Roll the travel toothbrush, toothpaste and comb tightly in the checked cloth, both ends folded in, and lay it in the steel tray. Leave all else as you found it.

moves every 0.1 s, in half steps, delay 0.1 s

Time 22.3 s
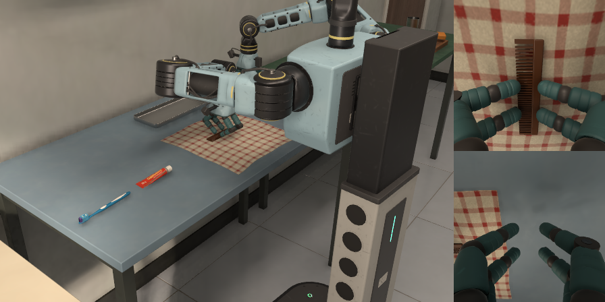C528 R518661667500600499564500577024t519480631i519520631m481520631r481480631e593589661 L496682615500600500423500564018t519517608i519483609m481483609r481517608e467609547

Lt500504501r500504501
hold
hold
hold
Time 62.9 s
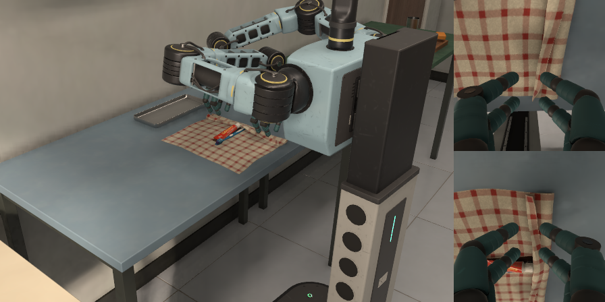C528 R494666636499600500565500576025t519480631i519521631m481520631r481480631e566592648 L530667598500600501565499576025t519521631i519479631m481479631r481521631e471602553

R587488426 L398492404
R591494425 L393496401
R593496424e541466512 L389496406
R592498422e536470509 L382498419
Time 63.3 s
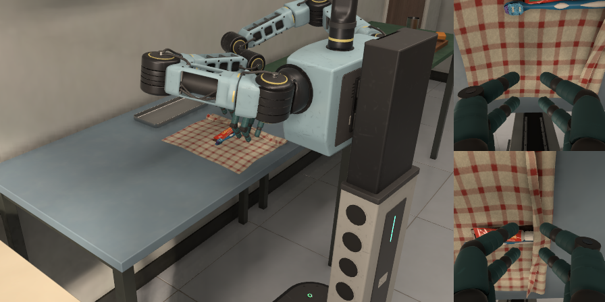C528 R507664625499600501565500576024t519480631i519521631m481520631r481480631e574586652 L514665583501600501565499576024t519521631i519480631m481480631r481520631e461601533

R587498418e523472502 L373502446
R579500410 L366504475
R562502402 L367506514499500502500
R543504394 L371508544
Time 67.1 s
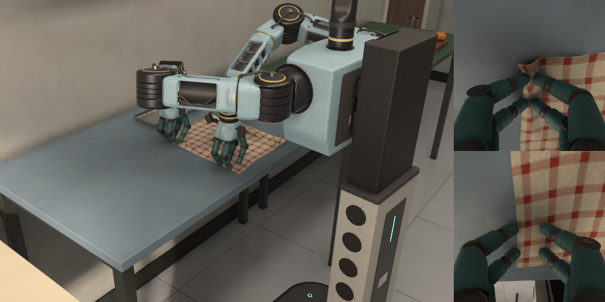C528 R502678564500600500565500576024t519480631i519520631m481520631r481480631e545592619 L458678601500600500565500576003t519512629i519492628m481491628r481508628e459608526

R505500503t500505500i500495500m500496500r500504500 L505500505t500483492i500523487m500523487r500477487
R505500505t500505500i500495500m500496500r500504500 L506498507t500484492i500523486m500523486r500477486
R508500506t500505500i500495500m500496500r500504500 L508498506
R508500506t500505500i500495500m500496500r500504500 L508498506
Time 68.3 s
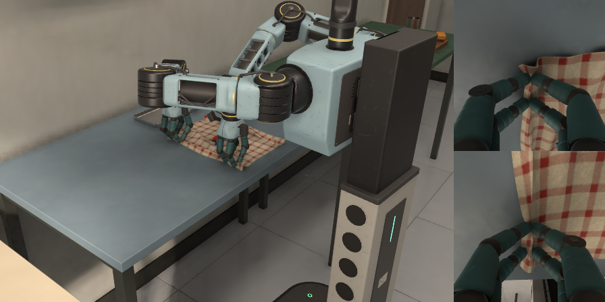C528 R504677566500600500565500576000t519495633i519509633m481511632r481489632e546590622 L460677604500600500565500576000t519509628i519494628m481493628r481507628e459607529

R538460541t500506498i500493497m500494498r500507497 L538458539
R548472553t500515493i500482490m500483491r500518491 L550470552
R552486558t500522488i500471481m500474483r500527483 L552486558
R548502553t500524485i500466476m500468478r500532478 L549502555
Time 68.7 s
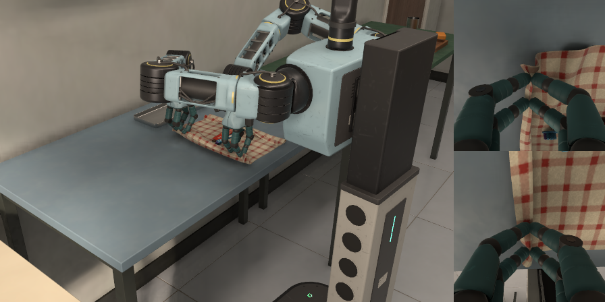C528 R508671572500600500565500576000t519496632i519507633m481508632r481493632e551586628 L465671609500600500565500576000t519509628i519494628m481493628r481507628e461605533

R542516546m500469479 L542514546
R535524536 L535524536
R526526528 L528526527
R519518517
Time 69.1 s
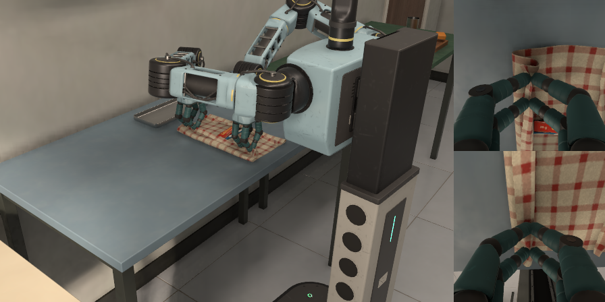C528 R515673580500600500565500576000t519497632i519506633m481507632r481493632e556584635 L472673617500600500565500576000t519509628i519494628m481493628r481507628e464606542

L508508508
hold
hold
R502500499
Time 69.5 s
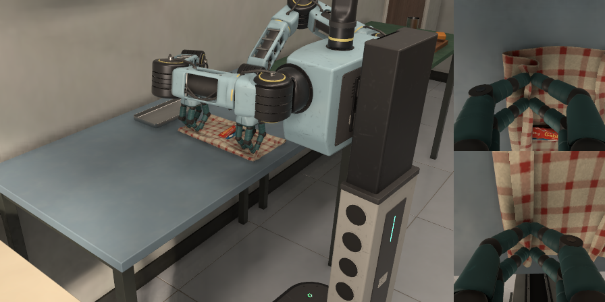C528 R517675582500600500565500576000t519497632i519506633m481507632r481493632e557584637 L473675619500600500565500576000t519509628i519494628m481493628r481507628e465608544

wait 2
R502500501 L504500501
R505500505t499516490i500473482m500476484r500525484e504494501 L507500504t500489495i500517491m500517491r500483491
R508500506t499500496i500492493m500493494r500507494 L508500506t500500499i500502498m500503498r500497498
R508498508t500486499i500510498m500509499r500490499 L508498506t500509502i500489502m500490502r500511502
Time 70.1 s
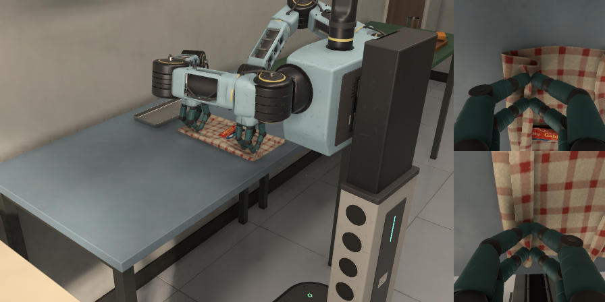C528 R517675582500600500565500576000t519496631i519506632m481508631r481493631e557584637 L474675620500600500565500576000t519509628i519494628m481493628r481507628e465608544

R508498506t500484500i500514499m500513500r500486500 L508498506t500511503i500486503m500487503r500514503
R508494506m500514501r500485501 L508494506t500510503i500486503m500487503r500514503
R508474506m500508501r500491501 L508474506i500493502m500493502r500507502
R507452510500502500500m500502500r500497500 L506452507500498500500t500501500
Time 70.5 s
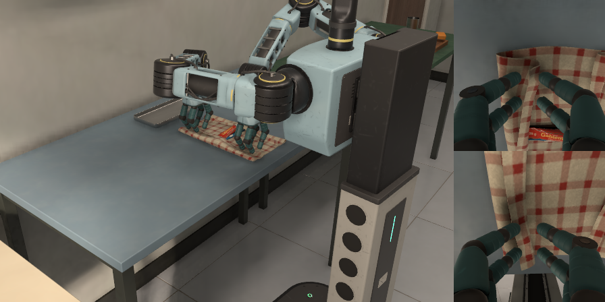C528 R518675584500600500565500576021t519481631i519518631m481520631r481480631e558583637 L475675621500600500565500576023t519520631i519481631m481481631r481519631e466608545

R506440529500514500500r500501500 L500446506500484500500
R504444553500528500500r500501500 L493452504500468500500
R501460585500548500500 L490470503500450500500r500499500e503480503
R495476609500564500500 L488482503500436500500
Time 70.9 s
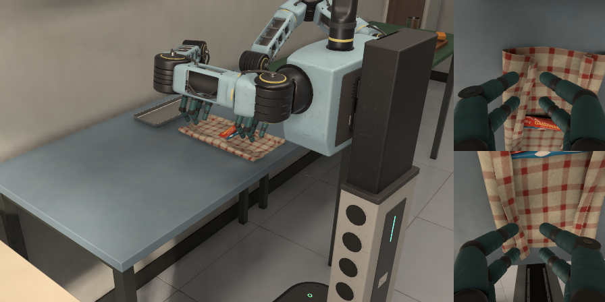C528 R519666589500600500571500570024t519480631i519520631m481520631r481480631e563580640 L474667622500600500557499582024t519520631i519480631m481479631r481521631e466605546

R493488624502574499500 L490492503500428500500m500501500
R488494628502578499500 L490496501500424500500
R479498624502580499500 L487498499498424501500
R469500619502580499500 L485500500499424502500
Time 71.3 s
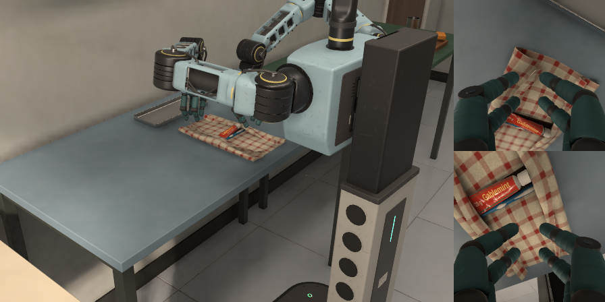C528 R517664608500600499593500537024t519480631i519520631m481520631r481480631e573578648 L473666622500600501522499598024t519520631i519480631m481480631r481520631e466603546

R454502610502580499500 L485502500501424502500
R440504606502580499500 L485502500501424502500
R426508598502580501500e468520490 L485502500500422500500
R415510590502580501500 L483504499500422500500
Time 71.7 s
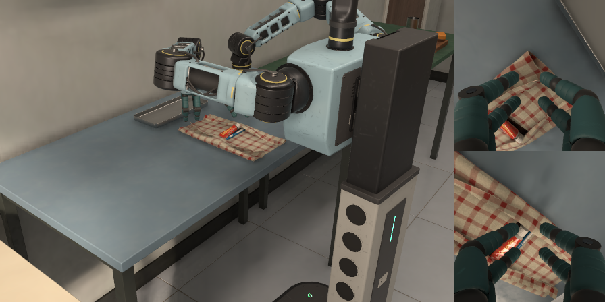C528 R510665626501600499600499494024t519480631i519520631m481520631r481480631e577580651 L470666623500600500480500598024t519520631i519480631m481480631r481520631e467603546

R405512585502580501500 L485504500500424500500
R402512579502578501500 L485504500500426500500
R411510568502568501500 L487502499500436500500
R428508553502556501500 L489502499500448500500
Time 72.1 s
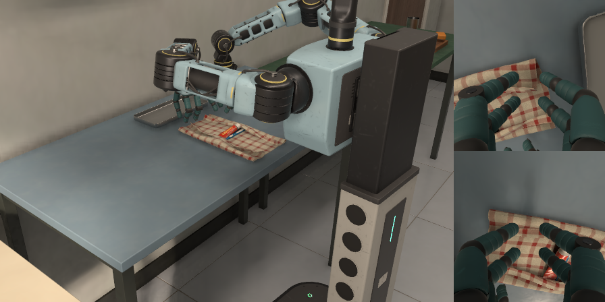C528 R495666640501600499588499452024t519480631i519520631m481520631r481480631e568586648 L467667623500600500441500581024t519520631i519480631m481480631r481520631e467603546

R453504534502536501500 L493500498500462500500
L498500499500474500500
L499498498500484500500
hold
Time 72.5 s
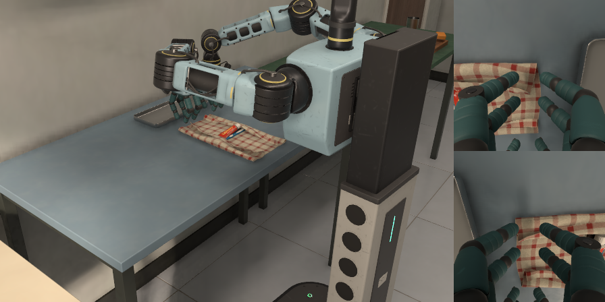C528 R487667646501600499576499435024t519480631i519520631m481520631r481480631e561591644 L466668623500600500426500567024t519520631i519480631m481480631r481520631e467603547

hold
R501500498501500502500
hold
hold
hold
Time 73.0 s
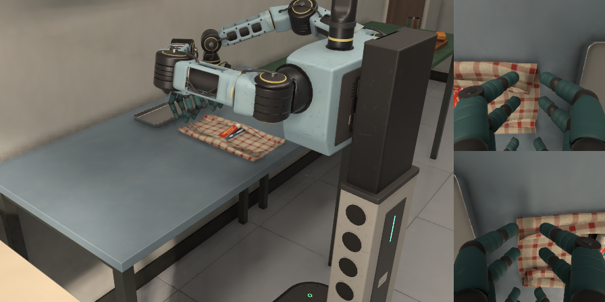C528 R487668646500600500576500435024t519480631i519520631m481520631r481480631e561591643 L466667623500600500424500565024t519520631i519480631m481480631r481520631e467603547

R500516500 L503516497
R499534502 L503534497
R497546503 L503548497
R497548503 L503550497
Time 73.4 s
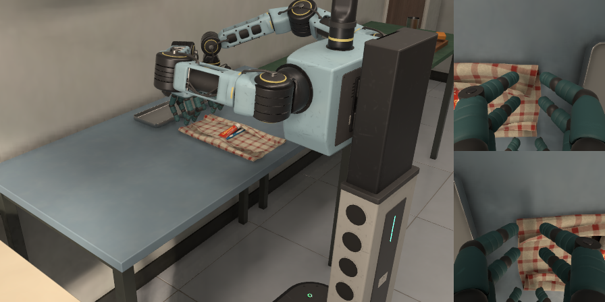C528 R487671646500600500576500435024t519480631i519520631m481520631r481480631e560592643 L466670623500600500424500565024t519520631i519480631m481480631r481520631e467604547

R498542501 L503542497
R500534500 L505534496
R502522499 L504520499
hold
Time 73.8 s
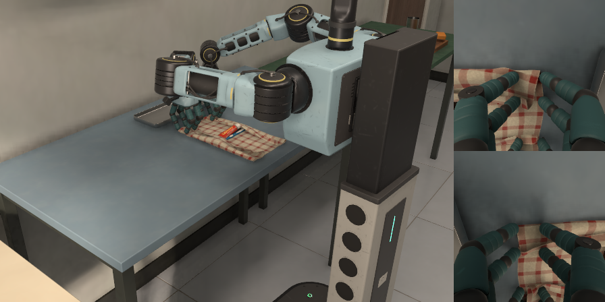C528 R486677646500600500576500435024t519480631i519520631m481520631r481480631e559597643 L466677622500600500424500565024t519520631i519480631m481481631r481520631e467608547

Lm500499500
hold
Rm500500501
Lm500498501
R504502499t500505500i500496500m500496500r500505500 L501506498t500495500i500505500m500503501r500495500
R503502497m500496500 L503506497
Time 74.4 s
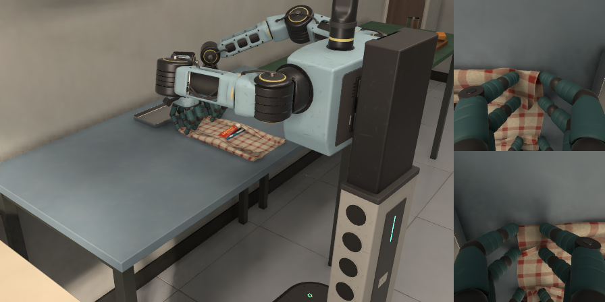C528 R486678646500600500576500435024t519480631i519520631m481520631r481480631e558598643 L466677622500600500424500565024t519520631i519480631m481481631r481520631e467608547

R505502496t500505500i500496500m500496500r500505500 L505506495t500495500i500505500m500504500r500495500
R505502496t500505500i500496500m500496500r500505500 L505506495t500495500i500505500m500504500r500495500
R507502496t500505500i500496500m500496500r500505500 L505506495t500495500i500505500m500504500r500495500
R507502496t500505500i500496500m500501500r500505500 L507506494t500495500i500505500m500504501r500495500
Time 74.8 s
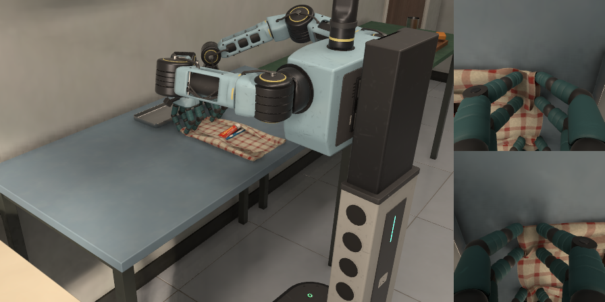C528 R487678646500600500576500435014t519486631i519516631m481516631r481485631e559597643 L467677622501600500424500565013t519514631i519485631m481485631r481514631e467608547

R507502496t500505500i500496500r500505500 L507506494t500495500i500505500m500503501r500495500
R507502496t500505500i500496500m500503501r500505500 L507506494t500495500i500505500m500504501r500495500
R507502496t500505500i500496500r500505500 L507506494t500495500i500505500m500504501r500495500
R509502493t500505500i500496500r500506500 L507506494t500494500i500505500m500504500r500494500
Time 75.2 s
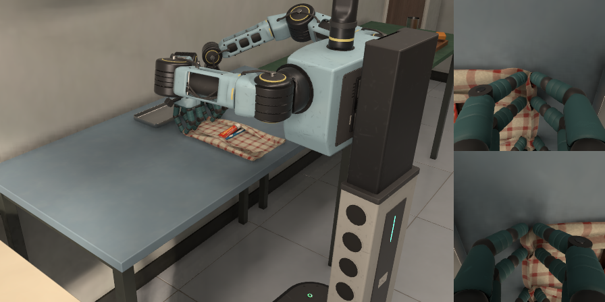C528 R487678645500600500576500435003t519492631i519511631m481515630r481490631e559597644 L468677621500600500424500565002t519508631i519490631m481490631r481509631e466608546

R509494493t500505500i500496500r500506500 L507498494t500493499i500505500m500505500r500498499
R507478494t500505500i500496500r500506500 L507484494t500497499i500504500m500505500
R512462490t500504498i500495498m500496499r500506497 L512468490i500502499m500506500
R520450484t500512493i500482491m500482493r500517490 L518452484t500498498m500506499
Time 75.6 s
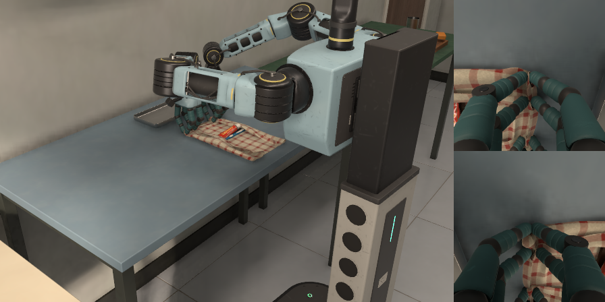C528 R488677645500600500576500435000t519496632i519509632m481516631r481496632e560595644 L469677621500600500424500565000t519507633i519490633m481492632r481510632e466607545

R534444472t500519488i500471482m500471485r500526482 L530444473t500496498i500505498m500504499
R546440462t500521487i500468480m500469483r500528480e534442509 L544440463t500488495i500517493m500514493r500484493
R555444453 L554444454t500481490i500527485m500524485r500473485
R562452447i500469480 L562452447t500476486i500534478m500531478r500466478
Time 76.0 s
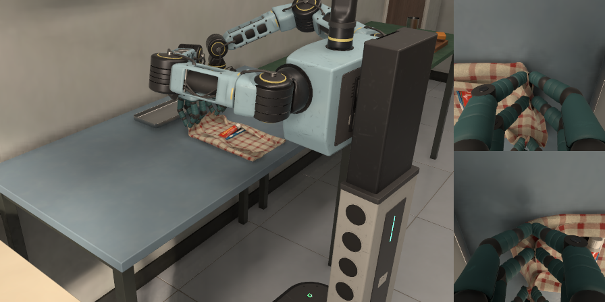C528 R492669641500600500576500435000t519498630i519508631m481514630r481499630e565588646 L472669617500600500424500565000t519507632i519491632m481494632r481511632e464603542

R569466441 L567466442e488474466
R573480440 L570480439e491476469
R575498440 L570498439e492486473
R573518440 L571516441e491500475
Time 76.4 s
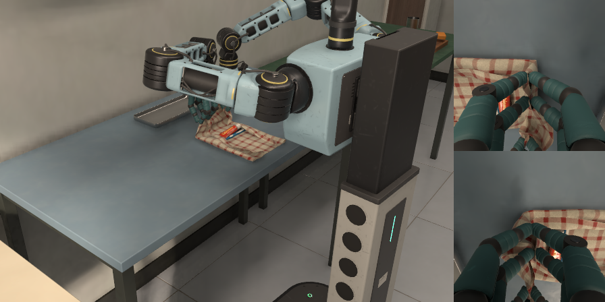C528 R502663633499600501576501435000t519498630i519508631m481514630r481499630e572579648 L482663609499600501424499565000t519506632i519491632m481495632r481510632e462598535

R565530444 L564528447
R554536454 L554534454
R544534463 L543536461
R537534469 L536534467
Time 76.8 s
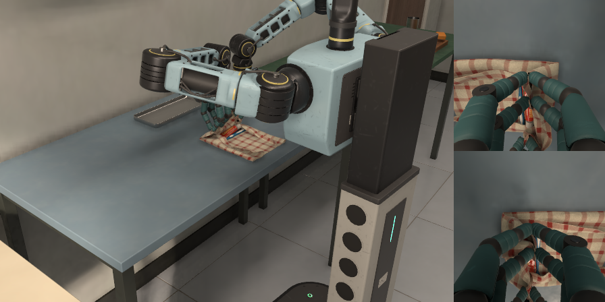C528 R512666624500600500576501435000t519498630i519508631m481514630r481499630e576576648 L492666600499600500424499565000t519506632i519491632m481495632r481510632e461599532

R534532472 L534534472
R532532472 L530532475
R525526478 L526526480
R517516487 L517516487
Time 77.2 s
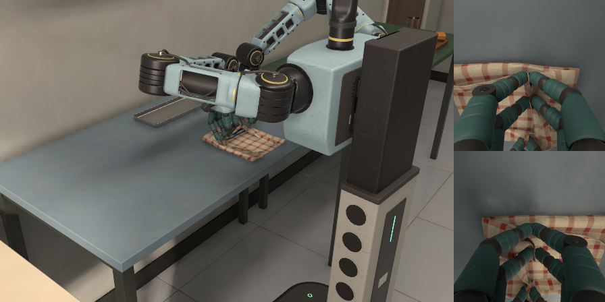C528 R518672619500600500576500435000t519498630i519508631m481514630r481499630e576576648 L498672596500600500424500565000t519506632i519491632m481495632r481510632e460601531

R509506493
hold
hold
hold
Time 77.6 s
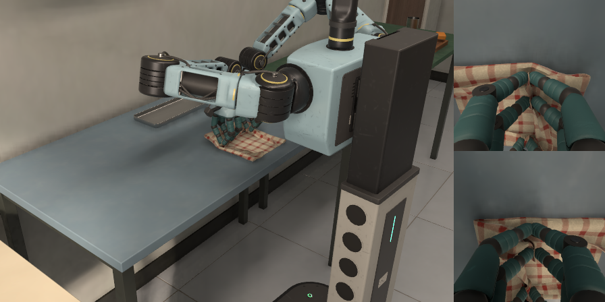C528 R520674618500600500576500435000t519498630i519508631m481514630r481499630e576576648 L499674594500600500424500565000t519506632i519491632m481495632r481510632e460602531

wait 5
R503500497 L503500497m500530479r500467479
R507500494t500511492i500478487m500478489r500518487 L507500494t500485491i500524486m500521486r500476486
R509500493t500495498i500497496m500493497r500498497 L509500493t500501496i500505495m500501495r500494495
R509500493t500483501i500511500m500505501r500483501 L509500493t500512499i500490499m500487499r500508499
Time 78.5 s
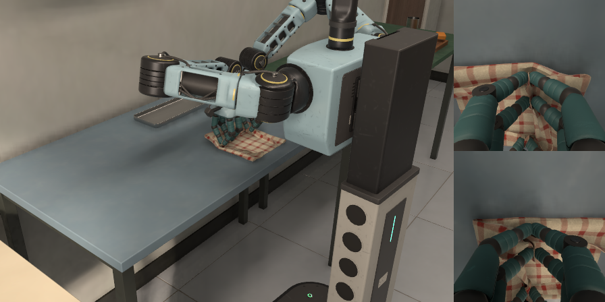C528 R520674617500600500576500435000t519498630i519508631m481514630r481498630e576576648 L500674594500600500424500565000t519506632i519491632m481495632r481510632e460602531

R509498493t500484501i500513501m500508501r500482501 L509500493t500513500i500487500m500485500r500511500
R509496493r500483502 L509496493t500512501i500486501m500486501r500512501
R510478491r500492501 L510476491t500505501i500494501m500493501r500506501
R515460487m500502500r500498500 L515458487t500501500i500498500m500498500r500502500
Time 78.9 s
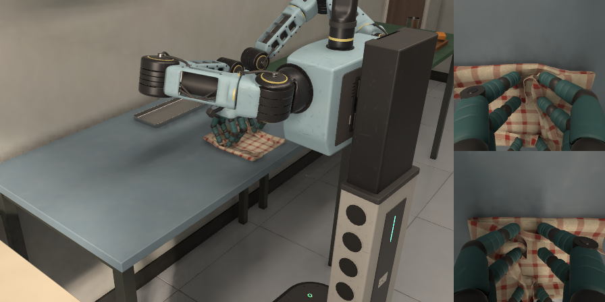C528 R521674616500600500576500435021t519481631i519518631m481519631r481480631e576576648 L501674593500600500424500565024t519520631i519480631m481480631r481520631e460602531

R532456472 L533454470m500501500
R554464456e526464489 L557466451m500501500
R574482438 L577482435e502482499
R584494429 L589494425
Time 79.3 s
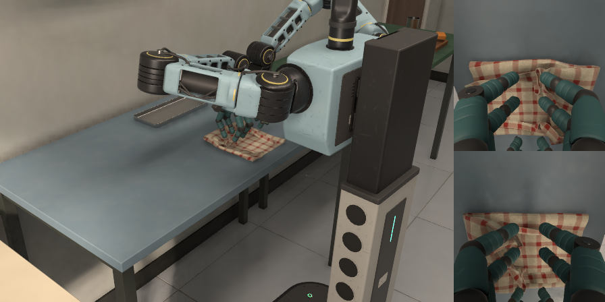C528 R526667612500600500576500435023t519480631i519520631m481520631r481480631e580572648 L507667588500600500424500565025t519520631i519480631m481480631r481520631e460599529

R579502434 L582502429
R566504446 L567504442
R542502465 L544504463
L523502479
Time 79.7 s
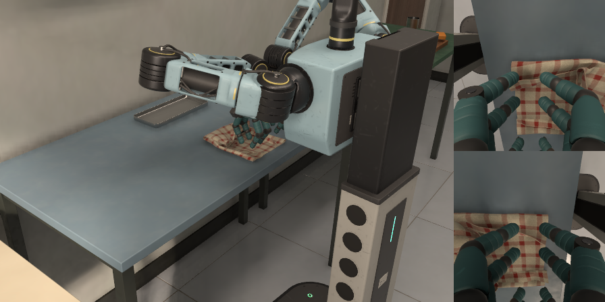C528 R538667602500600500576500435024t519480631i519520631m481520631r481480631e582566645 L519667578499600500424499565025t519520631i519480631m481480631r481520631e461597531

L510500491
hold
hold
R503516497 L502516499
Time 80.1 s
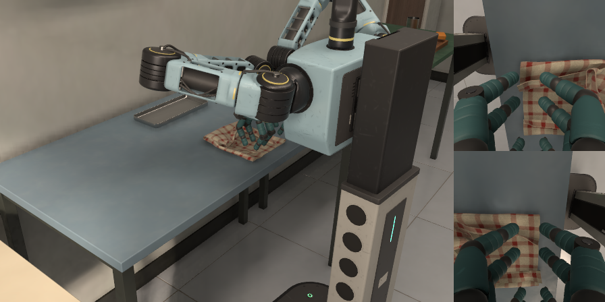C528 R540668601500600500576500435024t519480631i519520631m481520631r481480631e582565644 L520668576500600500424500565025t519520631i519480631m481480631r481520631e461597532

R503534497 L502534499
R503546497 L502546499
R501548498 L502548499
R502542499 L501542498
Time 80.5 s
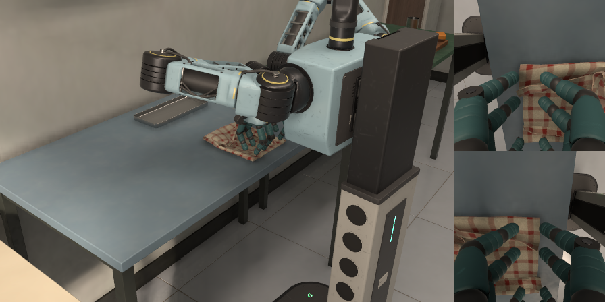C528 R540673600501600500576499435024t519480631i519520631m481521631r481480631e579567644 L521673576500600500424500565025t519520631i519480631m481480631r481520631e461600533

R502534499 L501534498
R502522499
L502510499
hold
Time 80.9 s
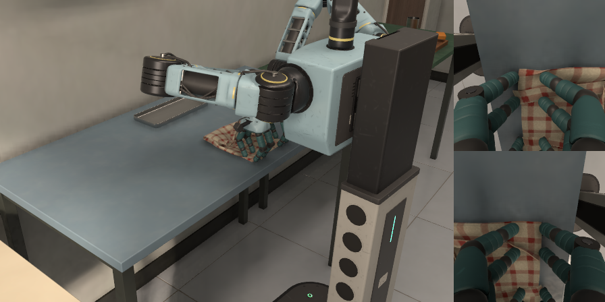C528 R540678600500600500576499435024t519480631i519520631m481521631r481480631e575569643 L520678576500600500424500565024t519520631i519480631m481480631r481520631e461603534

hold
hold
R500502500t500504500i500495500m500495500r500504500 L500504500t500496500i500505500m500505500r500496500
R499502502 L499504502
R497502503t500504500i500495500 L497504503t500496500i500505500r500496500
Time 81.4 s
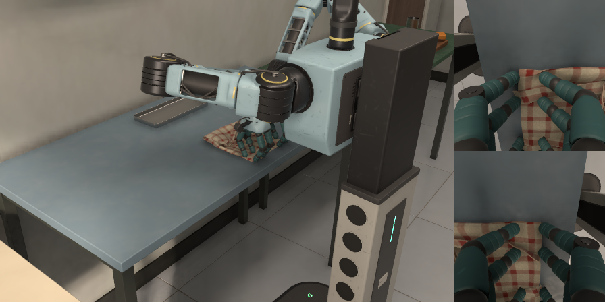C528 R540678601500600500576500435020t519482631i519518631m481519631r481482631e574569643 L520678576500600500424500565020t519518631i519482631m481482631r481519631e461603534

R497502503t500504500i500495500m500495500r500503500 L497504503t500496500i500505500m500505500r500496500
R497502503t500504501i500495500m500495500r500503501 L497504503i500505500m500505500
R497502505t500504501i500495500m500495500r500503501 L497502503t500497501i500505500r500497501
R497502505t500504500i500495500m500495500r500503501 L495502504t500497501i500505500m500505500r500497501
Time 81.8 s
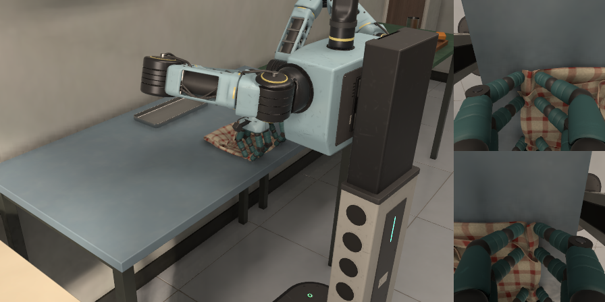C528 R539678601500600500576500435009t519487631i519512631m481513631r481486630e574570643 L520678577500600500424500565010t519513630i519487631m481487631r481514630e461603533

R497502505t500505500i500495500m500495500r500504500 L495504504t500496501i500505500m500505500r500497501
R497502505t500505500i500495500m500495500r500504500 L495504504t500496500i500505500m500505500r500496500
R497500505t500505500i500495500m500495500r500504500 L497502503t500495500i500505500m500505500r500496500
R497486503t500505500i500494500m500494500r500504501 L497488503t500495500i500506500m500506500r500496500
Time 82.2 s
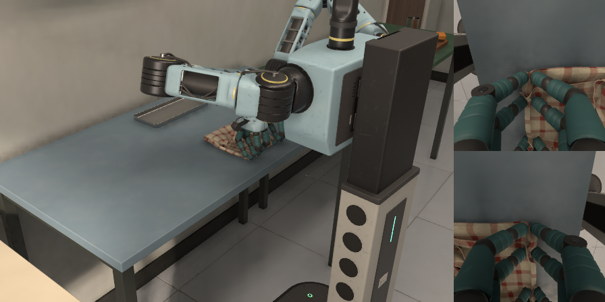C528 R538678602500600500576500435001t519491631i519509632m481509631r481490631e575570643 L519678578500600500424500565001t519509631i519492632m481491632r481510631e461603533

R495470504t500506499i500497499m500494499r500504500 L495472504t500495500i500507499m500507499r500495500
R491454507t500502499m500493499r500506500 L491454507t500500499i500503499m500507499r500494500
R488442510m500493499r500507499 L487440512t500500499m500508499r500493499
R478430519r500508499 L477426521t500493497i500510496m500509496r500492496e502460485
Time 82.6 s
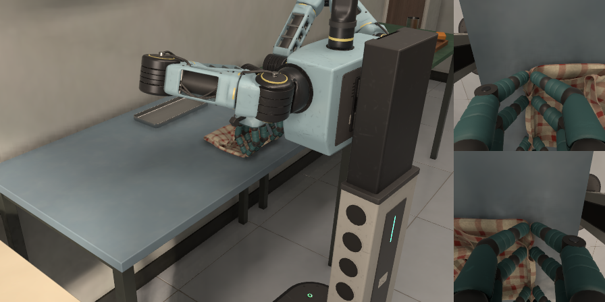C528 R537673603500600500576500435000t518492632i519509633m481507633r481490633e577569644 L517673579500600500424500565000t519509632i519492633m481492633r481510633e460601532

R467418530t500508497i500489495m500489494r500510495 L465416531t500485493i500521489m500520488r500480489
R452418543t500515493i500478489m500477487r500522488 L450414545t500478489i500531481m500530480r500470481
R440422552t500522488i500468480m500467478r500531479 L438420553t500476487i500534477m500533477r500466478
R430434561t500523486i500466477m500466476r500533477 L428434562m500533477r500467478
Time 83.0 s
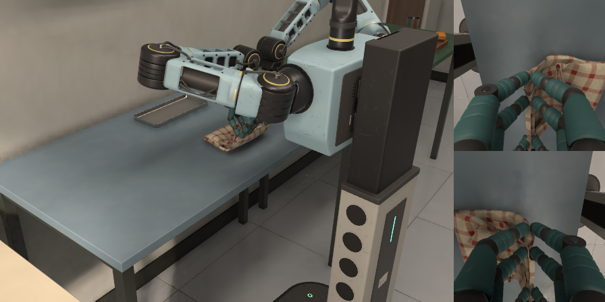C528 R531661608500600500576500435000t518493632i519508632m481507633r481491633e584567646 L511660584500600500424500565000t519508632i519493632m481493632r481509632e460595529

R423446565 L421446568
R418462571 L416460571
R416474571 L413474574
R415494574e455526496 L413496574
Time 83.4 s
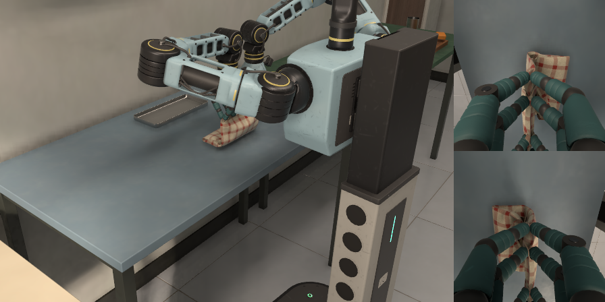C528 R519653619501600499576499435000t518493632i519508632m481507633r481492632e584569648 L499652595501600499424501565000t519508632i519493632m481493632r481509632e461593529

R417514573r500533478 L412516572
R420536570 L417538569
R427554564 L424558563
R438576553 L436578553
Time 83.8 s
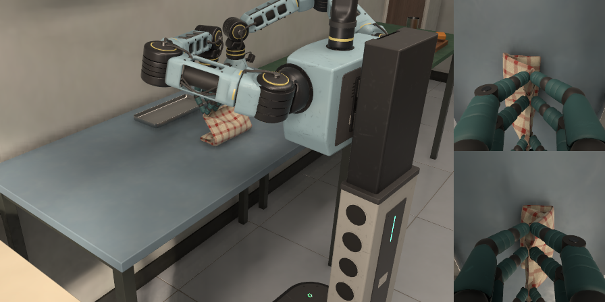C528 R505655630501600499576498435000t518493632i519508632m481507633r481492632e577574647 L485654607501600499424502565000t519508632i519493632m481493632r481509632e462595533

R452588543 L450590543
R465586531 L465588531
R477576521 L477578521
R483564515 L483564513
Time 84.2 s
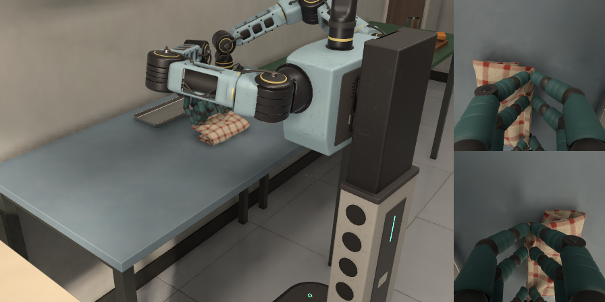C528 R497668637501600499576499435000t518493632i519508632m481507633r481492632e568583647 L477667614501600499424501565000t519508632i519493632m481493632r481509632e463601539

R488552510 L488554510
R493534506 L493536506
L497520503
hold
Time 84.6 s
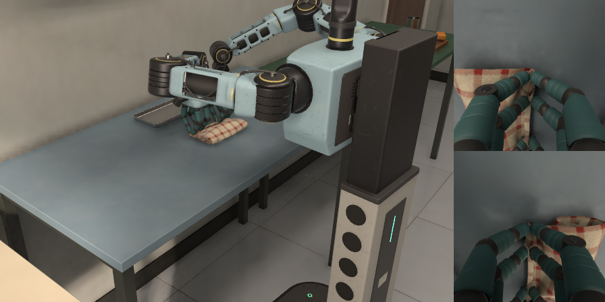C528 R495676639501600500576499435000t518493632i519508632m481507633r481492632e565589647 L474675616501600500424501565000t519508632i519493632m481493632r481509632e464606541

R502502499
Rt500523487
hold
hold
hold
